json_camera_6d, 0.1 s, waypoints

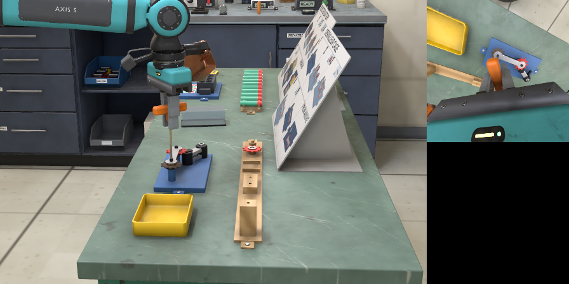R -90 -42 1381, 1 95 32, -52 -27 81, 16. Camera 556, -1 -94 -33
{"arm": {"position": [-0.090, -0.042, 1.381], "rotation": [-0.854, 0.176, -0.490, -0.521, -0.273, 0.809], "gripper": 0.016}}

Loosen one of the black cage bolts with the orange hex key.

{"arm": {"position": [-0.090, -0.042, 1.381], "rotation": [-0.245, 0.323, -0.914, -0.969, -0.065, 0.237], "gripper": 0.000}}
